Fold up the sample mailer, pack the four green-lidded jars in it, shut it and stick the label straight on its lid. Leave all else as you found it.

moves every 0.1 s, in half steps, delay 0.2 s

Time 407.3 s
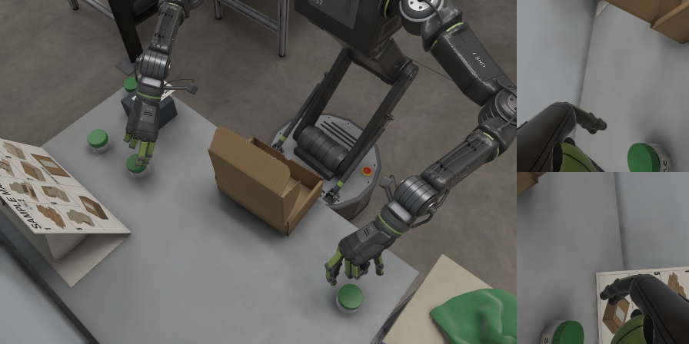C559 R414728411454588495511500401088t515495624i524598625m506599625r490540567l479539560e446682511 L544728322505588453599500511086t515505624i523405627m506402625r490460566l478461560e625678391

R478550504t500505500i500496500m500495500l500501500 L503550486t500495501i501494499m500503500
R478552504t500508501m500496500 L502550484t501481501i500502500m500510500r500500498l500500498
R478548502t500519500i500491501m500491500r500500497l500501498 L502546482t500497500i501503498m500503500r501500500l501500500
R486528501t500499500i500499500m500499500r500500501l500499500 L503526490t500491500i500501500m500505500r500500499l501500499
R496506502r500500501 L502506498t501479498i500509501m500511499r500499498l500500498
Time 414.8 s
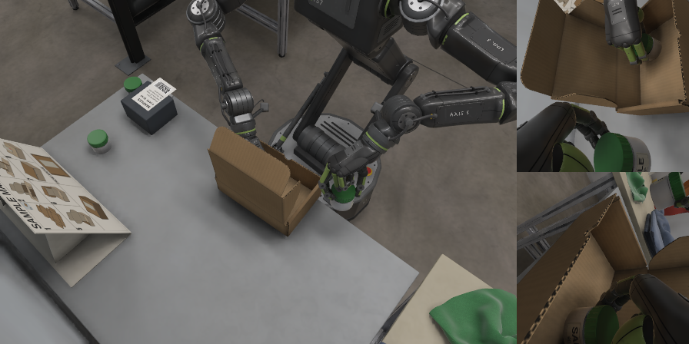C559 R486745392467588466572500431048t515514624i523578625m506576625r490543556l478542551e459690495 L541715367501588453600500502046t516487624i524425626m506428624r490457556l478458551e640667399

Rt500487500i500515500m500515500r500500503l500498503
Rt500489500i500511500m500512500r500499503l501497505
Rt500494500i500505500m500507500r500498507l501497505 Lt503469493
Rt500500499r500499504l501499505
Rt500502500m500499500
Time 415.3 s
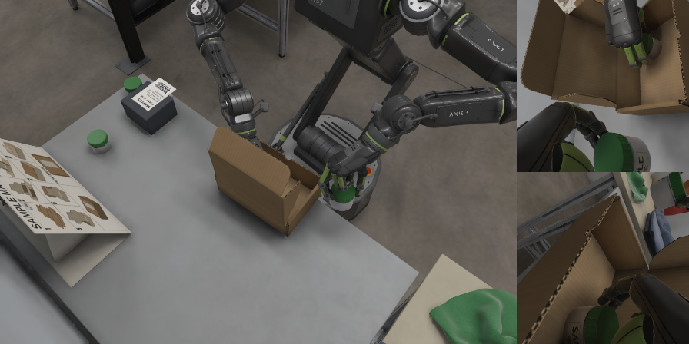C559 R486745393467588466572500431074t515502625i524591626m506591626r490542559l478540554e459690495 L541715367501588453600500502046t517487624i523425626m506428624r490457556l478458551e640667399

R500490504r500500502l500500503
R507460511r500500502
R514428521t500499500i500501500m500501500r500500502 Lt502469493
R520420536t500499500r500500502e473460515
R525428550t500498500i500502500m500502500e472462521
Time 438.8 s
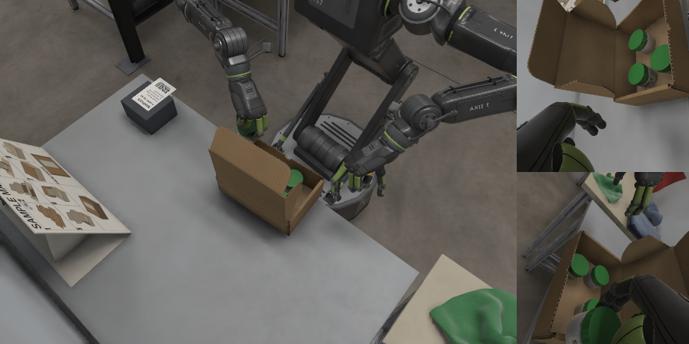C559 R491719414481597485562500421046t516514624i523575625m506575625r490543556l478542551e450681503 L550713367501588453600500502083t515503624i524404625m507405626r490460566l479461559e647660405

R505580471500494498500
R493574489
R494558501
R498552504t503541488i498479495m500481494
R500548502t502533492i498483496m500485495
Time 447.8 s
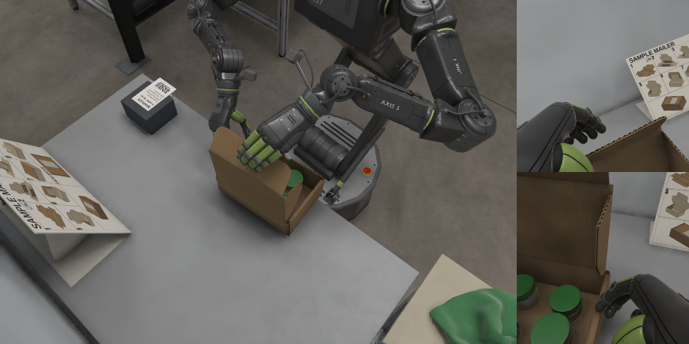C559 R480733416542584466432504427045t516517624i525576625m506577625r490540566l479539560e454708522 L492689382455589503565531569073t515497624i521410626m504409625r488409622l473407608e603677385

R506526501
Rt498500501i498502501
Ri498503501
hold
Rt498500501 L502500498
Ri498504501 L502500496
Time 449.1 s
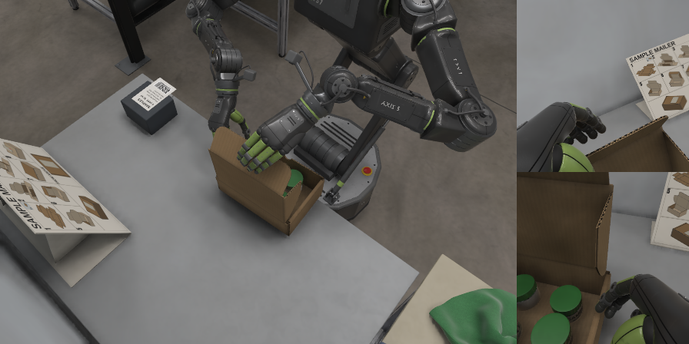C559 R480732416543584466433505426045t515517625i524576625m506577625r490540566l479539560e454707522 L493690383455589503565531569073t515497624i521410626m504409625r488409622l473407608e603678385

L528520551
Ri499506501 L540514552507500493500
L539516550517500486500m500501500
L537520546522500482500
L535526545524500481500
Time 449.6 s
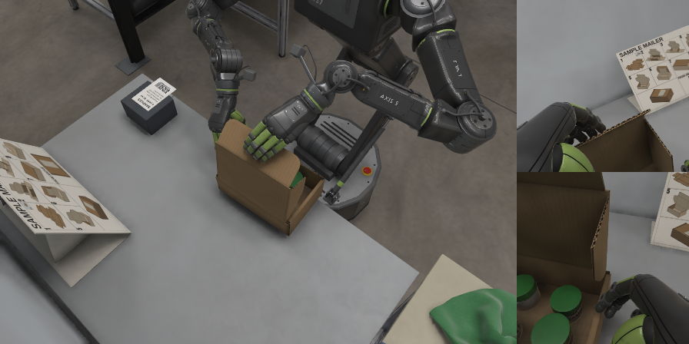C559 R480732416542584466433504426045t515517625i523576625m506577625r490540566l479539560e454708522 L498696396457590506566527570074t515497624i521409626m504408625r488408621l473407608e606680386

Rt498498500i499506500 L530538541524500481500m499502500e510494499
L526548534524502481500r499502500e510498501
Ri499506500 L514558515515502486500e507516505
L500568498506500495500m500499500r499500501e511524507
Rt498497500 L488564485494500505500r499497501e511526509
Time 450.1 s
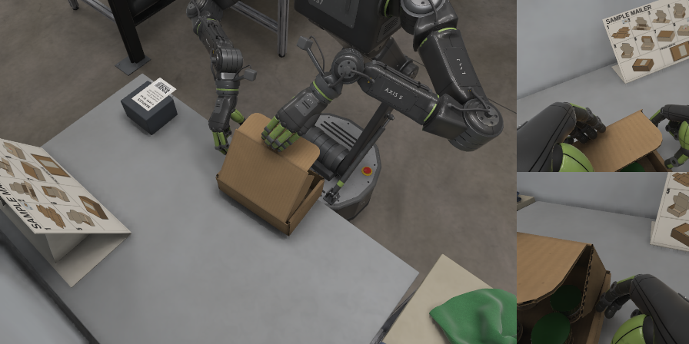C559 R480733416542584466433504426044t515518624i524577625m506577625r490540566l479539560e454708522 L507705408471593524569503573073t515497624i521409626m504410625r488411621l473407608e608681386

Rt501500500 L481554476485500512500
Ri498500501 L475546472483500514500r500489501
Ri497497501 L473544473483502514500r500489500
Ri497496501 L473538471r500495500
Ri496496501 L474532465t500495501
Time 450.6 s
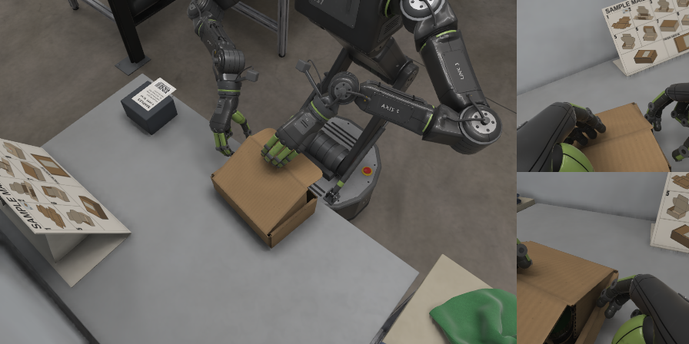C559 R480733415541584464432502427049t514516624i525583625m506577625r490540566l479539560e454708522 L504719403465592515568515572076t515500624i521409626m504409625r487407622l473407608e611688389

Ri496494501 L481524472502498498500t501490501i500501500r500499500l500504501
Ri497495500 Lt500490501i500503500m500502500
Ri498495500
Lt500491501r500501500
Ri500498500
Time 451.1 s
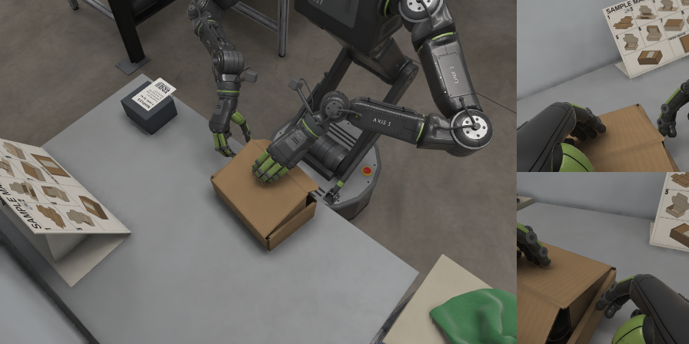C559 R480734415541584465432503427047t515516624i523579626m506577625r490540566l479539560e455709523 L500725398463592513568517571075t515499624i521411626m504408625r488403622l473411609e609690389

Ri501501499
R500494504500502500500t500496500i502506499m500504500 Lt500497500r500501500
R492484497498512502500t500492500i501510500m500508500 L500498502t500499500i500499500
R482474486498520502500t500496500i501505500m500504500 Lt500501500i500498500m500501500
R480470478498522502500t500490500i500510500m500510500 Lt500502500
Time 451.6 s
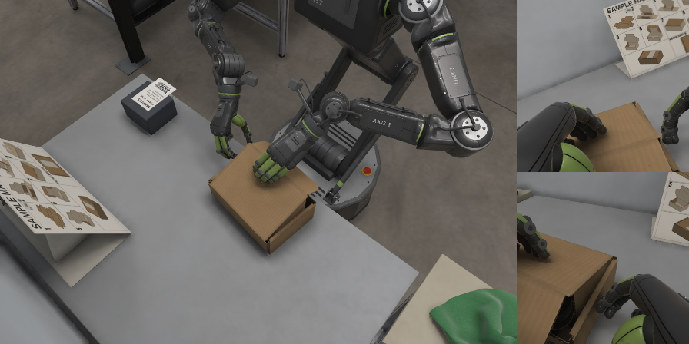C559 R480736415541585466431505428050t515514624i523579625m506579625r490540566l479539560e455709522 L500725398463592513568517572069t515494625i521412626m504409625r488405622l473411609e609690389

R485474475498520502500 Li500498500
R497486472500512500500 Lt500499500i500500499l500496499
R509500471500504500500 Lt499501500i500499500r500504500l500498500
R510508481 Ll500498500
R497496510500500500500 Lt499501499l500499500
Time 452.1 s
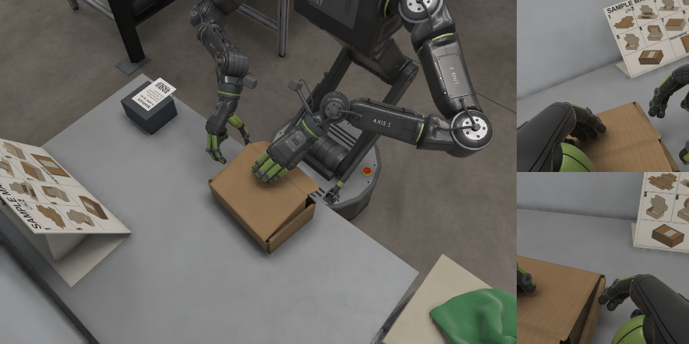C559 R477731408535585460420504440072t515503625i523591625m506591625r490540566l479539560e458708513 L500725397463592513568517572071t516496625i521410625m504409625r488405622l473409608e609690389

hold
R497494508
hold
hold
R505516493
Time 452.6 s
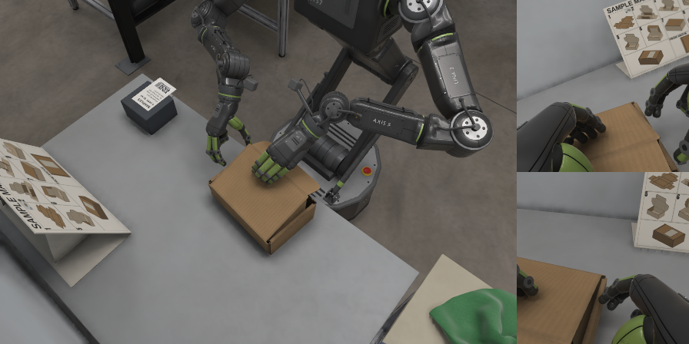C559 R477730408535585460420504440073t515503625i523591625m506591625r490540566l479539560e458708514 L499725398463592513568517572073t515497624i521409626m504409625r488409622l472407608e609690389

R510532485 L500498502
R509532489 Lt500500501
R506528497
R506528499
R506528499
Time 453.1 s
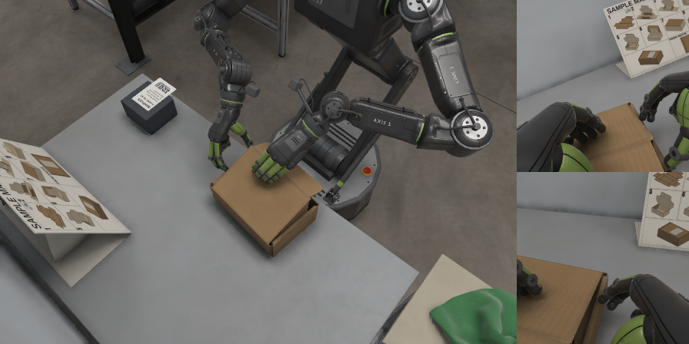C559 R478733406535584459420503440075t517501624i524590625m506591625r490540566l479539560e460710513 L500725398463592513568517572073t515498624i521409626m504409625r488409622l472407608e609690389

Rt497503500 Lt500499500
hold
Rt496504500i498502500
Lt501499500
R506526499
R506516499t495505501
R506506499
R504496500
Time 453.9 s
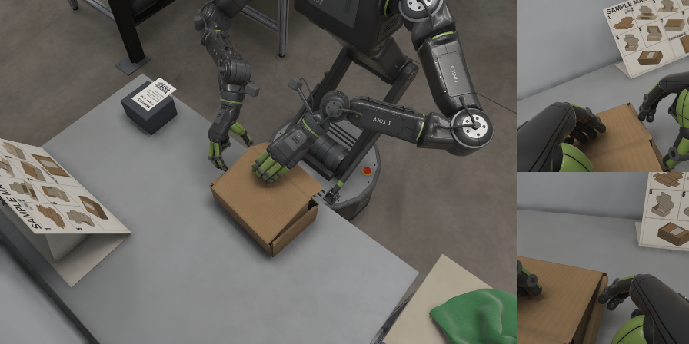C559 R478733406535584459420503440074t516502624i524591625m506591625r490540566l479539560e460710512 L500725398463592513568517572073t515498625i521409626m504409625r488409622l472407608e609690389

R504488500t498503500i500499500 Lt500498500
R504486496502500502500t501505500i501496501m500497500r500500499l500500499
R501488494502502502500t503509500i501493501m500494500r500500497l500500497
R501494494504502502500t502498500i501500500m500499500r500500501l500499500 Lt499497500r499500500
R502498496504500502500m500502500r500500501l501500501
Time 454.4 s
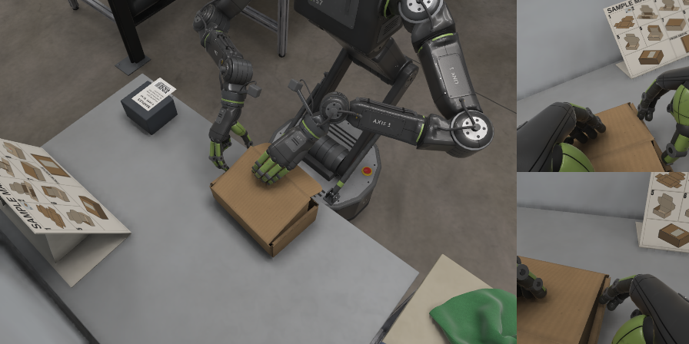C559 R479731404534585461420505440065t514509625i523588626m506588625r490540565l478539558e460709510 L500725397463592513568517572073t516498624i521409626m504409625r488409622l472407608e609690389

R502504498502500502500
R502510500 Lr500501500
R500516504e498502504 Lt499499500
R497522508
R495530509t499499500 Lr501501500
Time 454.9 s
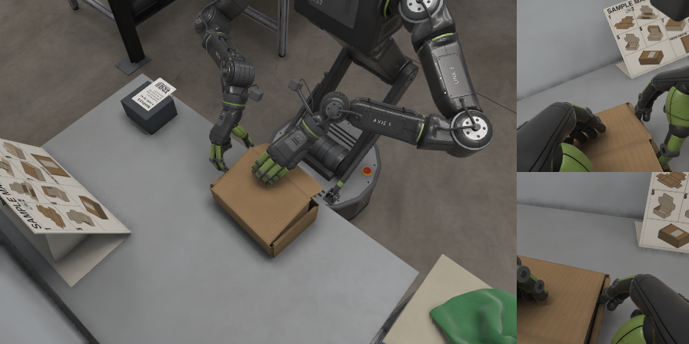C559 R479732403533586462420505441070t516504625i524590625m506590625r490540566l479539559e460708508 L500725397463592513568517572072t515496624i521409626m504409625r487408621l472407608e609690389

R497536508
R497536508t496499500i497502500
Rt494500499 Lt500501500
Rt493500499
Rt492500499i495502500
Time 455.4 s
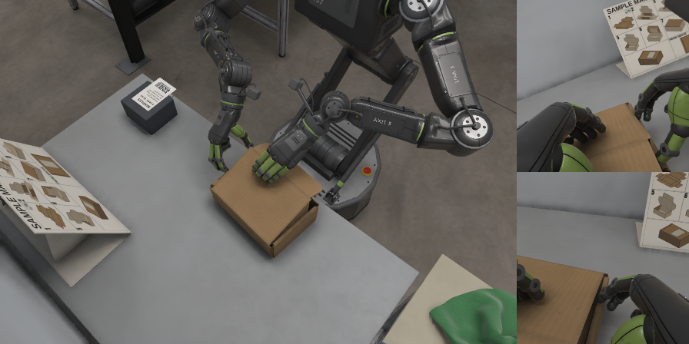C559 R478733404534585461420504440071t520504625i527589625m506590625r490540566l479539559e460708510 L500725398463592513568517572072t515496624i521409626m504409625r488409621l472407608e609690389

Rt491500500
Rt490500500i494502500 Lt500501500
Rt489500500 L498498498502502498500
Ri494502500 L493486491507510493500
Rt489500500 L488472481511518489500
L486466477513522489500
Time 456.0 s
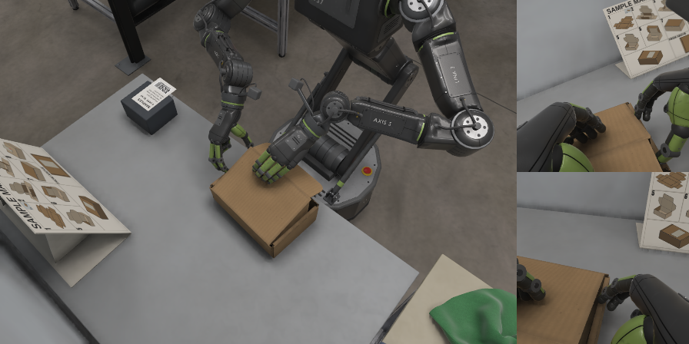C559 R478733404534585460420504440071t518504624i525590625m506590625r490540566l479539559e460708510 L500724398465592515569515571073t515497624i521409626m504409625r488409621l472407608e609688388

Rt489500499i495502499 L482470478511520493500
Rt488500499 L480492480500510502500
L480510482491502509500
Rt488500499 L489512489493500509500
Rt487500499
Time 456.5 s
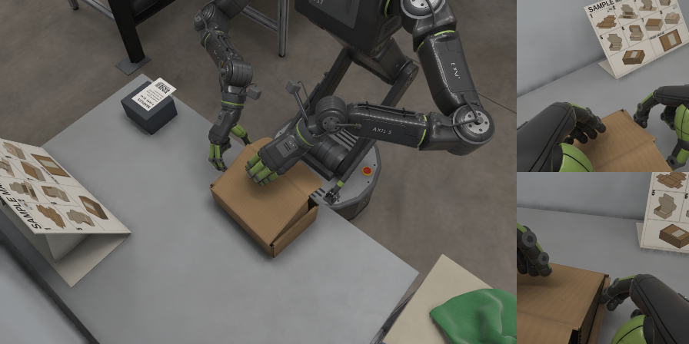C559 R478733404534585460420504440072t517504624i523590625m506590625r490540566l479539559e460708510 L496719392472593525579508560075t515499624i521409626m504409625r488409621l472407608e605685387

Lt499497500
Rt487500499i496501501 L496502500t499496500
Rt487500499 L496500500502500498500
Rt486500499 L496490498509500489500t499495500
Ri497501500 L496478498518500480500
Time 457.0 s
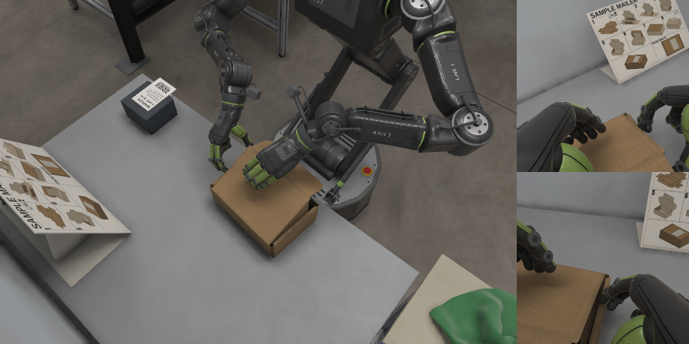C559 R478732403534585460420504440071t516504624i523590625m506590625r490540566l479539559e460708510 L495720391470592523579511560075t515499624i521409626m504409625r488409621l472407608e606685387

Rt486500498 L496470500522500476500
L498464502520502478500
L500456504514502484500
Ri498501500 L500454504507500491500t500501501e483472494
Rt485501499 L498470502504500496500t500502500
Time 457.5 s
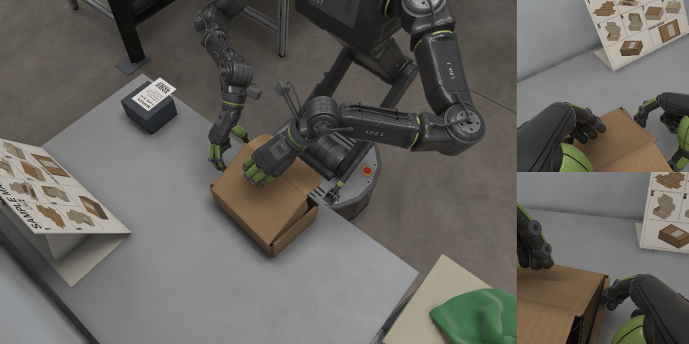C559 R478732403534585460420503440072t516503624i523590625m506590625r490540566l479539559e460709510 L496713392487591538579487559070t515495624i521409626m504409625r488409621l472407608e597680385

hold
hold
hold
Ri498502500
Rt484501498 L498498500
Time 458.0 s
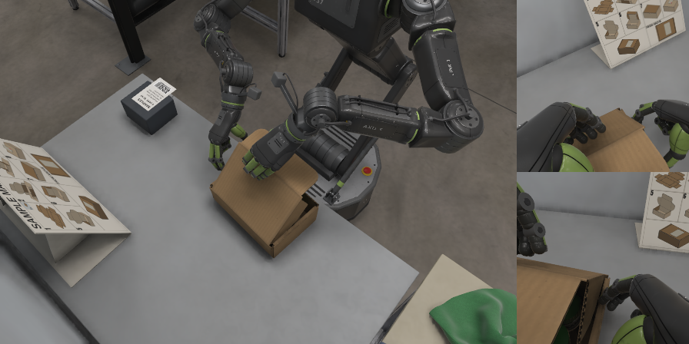C559 R478732403534585460420504441072t516503624i523590625m506590625r490540566l479539559e460708510 L496708392489591540579483559072t515497624i521409626m504409625r488409621l472407608e596677384

hold
hold
Rt484502498i499502500 L496500500
L494500501
hold
Rt483502498 L496500500
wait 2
L505508506491500509500
Rt482502498 L511516513482500520500
L516520516478500524500
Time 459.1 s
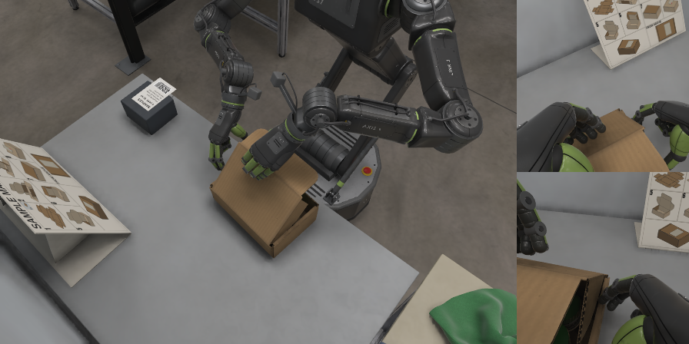C559 R478732403534585460419504441072t516503624i524590625m506590625r490540566l479539559e460709510 L496708392488591539579485559073t515497624i521409626m504409625r488409621l472407608e598678384

L516520514478500522500
L516524514478500522500
Rt483502498 L514528515480500522500t500500501
Rt484502498 L512532515480500522500
L511532513480500522500
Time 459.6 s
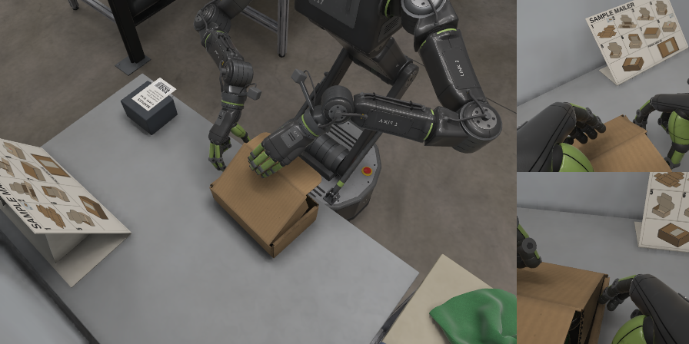C559 R478732404534585460419504441072t515503624i524590625m506590625r490540566l479539559e460708509 L500714396467592521579515559073t515497624i521409626m504409625r488409621l472407608e612682387

R497538508 L507526509482500520500
L502518504486500516500
Rt485502499 L498516500487500513500
L498516500487500513500
L496514498487500513500t500498499
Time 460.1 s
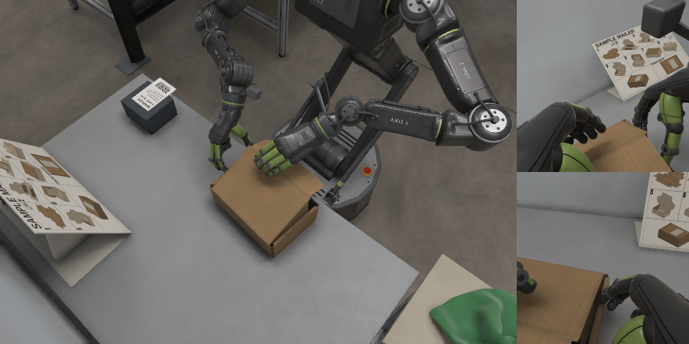C559 R478732404534585460420504441072t515504624i524591625m506590625r490540566l479539559e460708510 L502720398451587506574538555074t516498625i521409626m504409625r488409621l472407608e619688392

L493512495487500511500
Rt486501498i498500500 L494508497491500507500t499497499
L494502499
hold
hold
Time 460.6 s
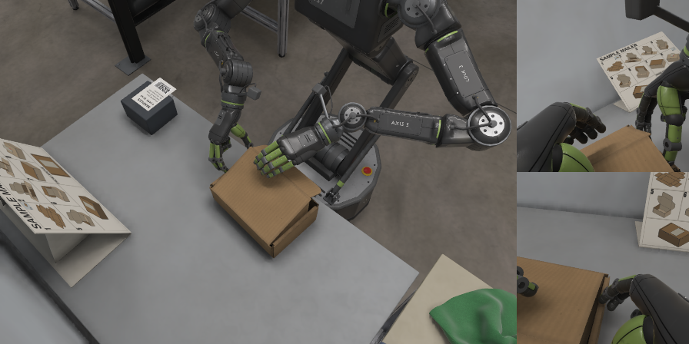C559 R478732404534585460420505441071t515504625i524591625m506590625r490540566l479539559e460708509 L501722397442582498570551551074t516498624i521409626m504409625r488409621l472407608e621693394

Rt487501499 L493502493507500489500t498503501i500495500m500495500r499495500l500496498
L489504487516498478500t498504501
L486504485517498474500t498511500i500492500m500490500r500491500l500492496
L489504487517498474500m500495500r500495500l500497499e468472479
Ri498500500 L491504487515498474500t499514496i500491498m500490500r500492500l500493496
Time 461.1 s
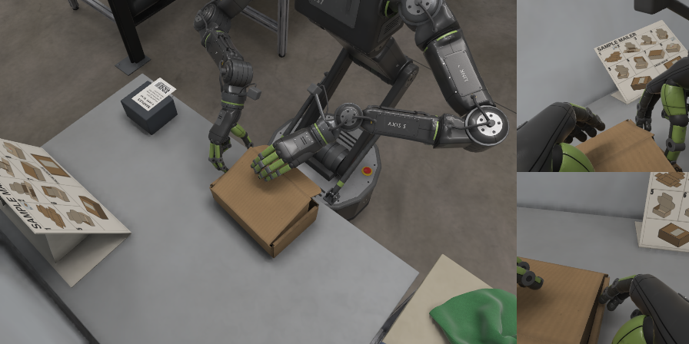C559 R478732404534585460420505441072t515503624i524590625m506590625r490540566l479539559e460708509 L500723395454588505575536555085t515503625i521403626m504404625r487403622l472403606e616689391

Rt488501499 L491502487515500474500m500494500r500493500l500496498
L489502487517500474500t500515493i500489495m500488496r500488497l501494496
L489504487517498474500t500510495i500494497m500493497r500493497l500496497
Ri498500500 L489506489515498474500t500513491i500489494m500489494r500489494l500491494
L491504491514500476500t499508494
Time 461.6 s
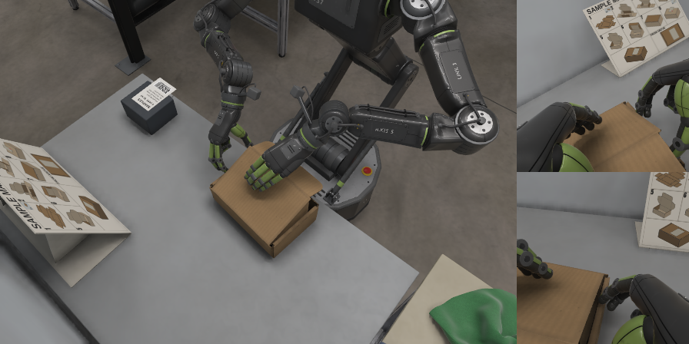C559 R478732404534585460420505441072t515503624i524590625m506590625r490540566l479539559e460708509 L499725392477595520580507560096t515523618i521390622m504389623r487389620l473396602e606684387

Rt489502499 L502498502t499505495
L514492515500500498500t501502498l499495496
L520490520496500502500t502500500l499496497
L520492518494500505500t501497503i500502501m500501501
L511496513t500489506i500508503m500505501
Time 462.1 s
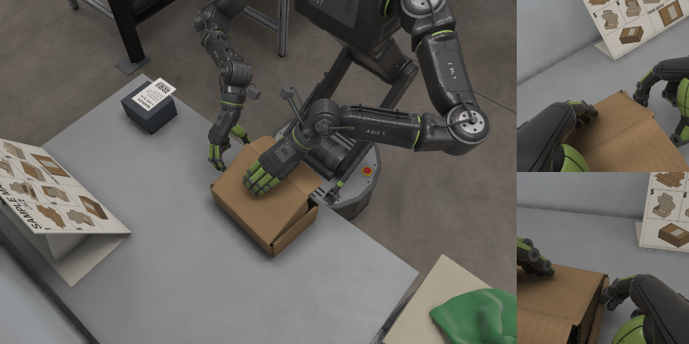C559 R478732404534585460420504440072t516503624i524590625m506590625r490540566l479539559e460708510 L501724394486596524580497560096t515531611i521382617m504382618r487381615l472387596e604682386

Rt489502499 Lt500487507i500511504m500507502r500504502l500506504
Lt500494503i500506502m500505501
Lt500496502i499500500m500502501r500501500l500498499
Rt490503499i497500501 Lt500505498i500490496m500496499r500498499
Lm500495499
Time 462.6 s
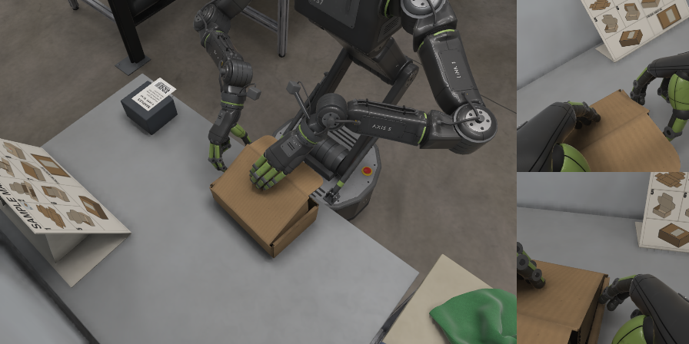C559 R478733404534585460420504440072t516503624i524590625m506590625r490540566l479539559e460708510 L503723395484596523580499560096t515519619i521391620m504385619r487384616l472390598e606682386

Li500494498r500499499
Li500500499m500498499
Rt490502500i497499500 Li500501500
L498502498
Lm500501500
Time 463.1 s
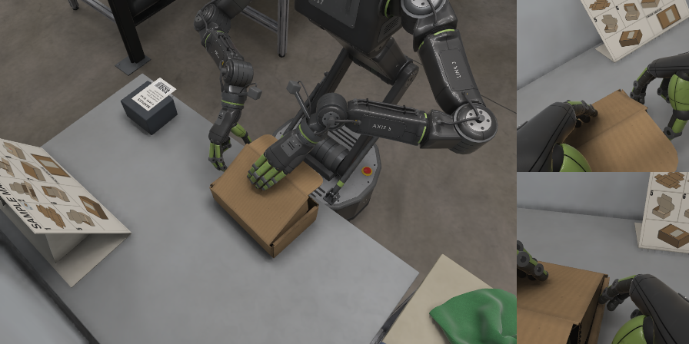C559 R478732404533585460420504441072t516503624i524590626m506590625r490540566l479539559e460709510 L503723395484596523580499560096t516524617i521383617m504380618r487381614l472385594e606682386

Rt490503500 L498502500m500502501
hold
hold
hold
L498502500
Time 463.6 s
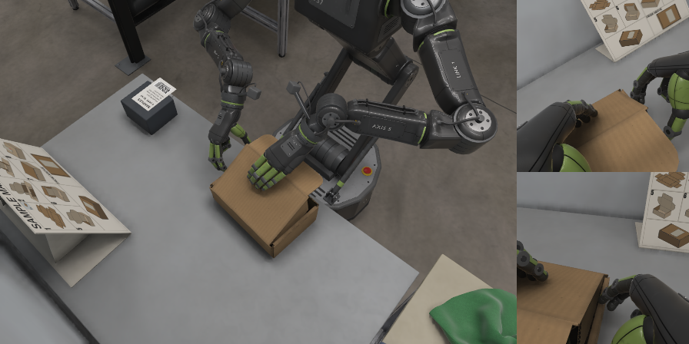C559 R478732404534585460420504440072t516503625i524590626m506590625r490540566l479539559e460708510 L503724395484596523580499560096t516524616i521382617m504381618r488381614l472385594e606682386

L498504500502500498500m500502500
Rt491503499i497499499 L498506500
L498506500502500498500r500501501
L496508496m500501501
L491508493500500500500
L489510491496500504500
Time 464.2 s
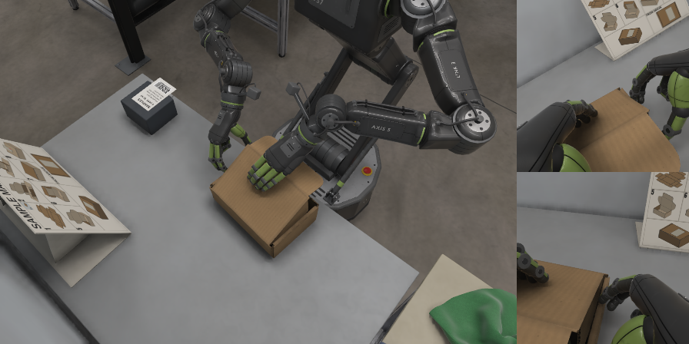C559 R478733404534585461420504440072t516503624i524590625m506590625r490540566l479539559e460708510 L503725395485596523580498560096t515524617i521382617m504383618r488382615l472385594e606683386

L491510493493500509500
Ri496498501 L491508495493500509500
L491506493495500507500t499499500r499500500
L491506493494500505500r500499500
L489506493494500505500i500501501r500503502l500503503
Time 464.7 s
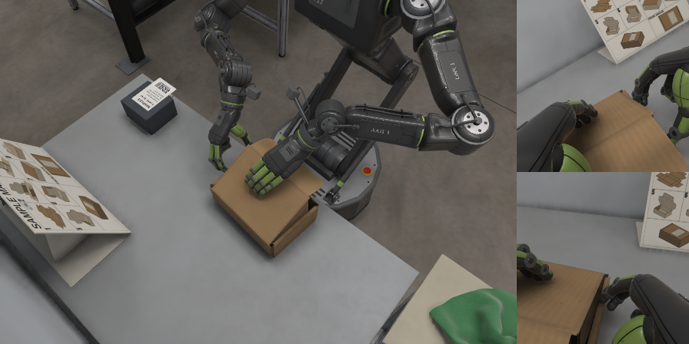C559 R478733404534585461420504440072t516503624i524591625m506590625r490540566l479539559e460708510 L500727393480596519580505560096t516525616i521382617m504383619r488382615l472385594e606685387

Rt491503500 L489504493494500505500t499493503i500503501m500502500r500506503l500505504e500498500
L491500493495498507500
L493500493495500507500i500502501m500502501r500501501l500503502
L493502493495500507500t500494503i500501501r500501500
L493500491495500507500t500493503i500502501
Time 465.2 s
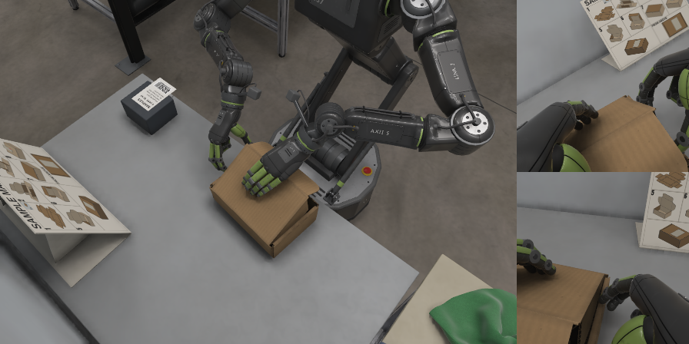C559 R478732404534585460420504440072t516503624i524590625m506590625r490540566l479539559e460708510 L498727391474596514579513559096t515522617i521385618m504385619r488386617l472390598e607685387

L493498493495500507500t499492503i500503501m500502501r500501500l500501501
Ri497497501 L493498493493500507500t499491503i500503501m500502501
R498500500500500500500 L498502500502500498500t499491503i500503502m500502501r500499500
Lt499490503i500503502m500502501l500501501
Rt499500500 Lt499490503i500504502m500503501r500501500l500502501
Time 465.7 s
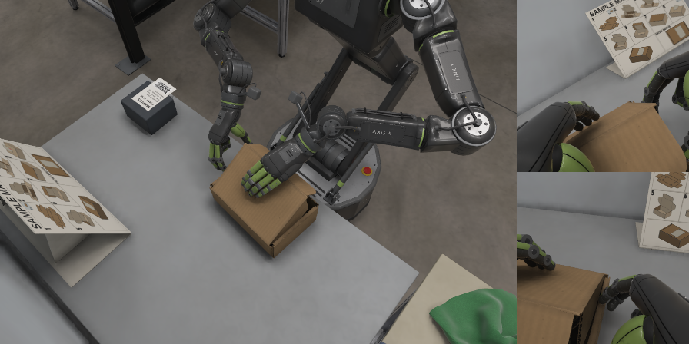C559 R478732404534585461420504440071t515504625i524591626m506590625r490540566l479539559e460708510 L497727390469595509579520559096t516517620i521388620m504387621r488387617l472391599e608686388

Rt506498500i501501499 L501498506t500490503i500505502m500506502r500503501
Rt507498500 Lt500490503i500506502m500507502l500502501
R500506504502500500500i502502499 L500498504t500494501i500504501m500504501r500501501
R501524508504502500500t503499500 L496494500498502502500t500499500i500501500m500501500r500501500l500499500
R501536512506502501500i501502500 L494488497496502502500t500497501m500502501l500499500
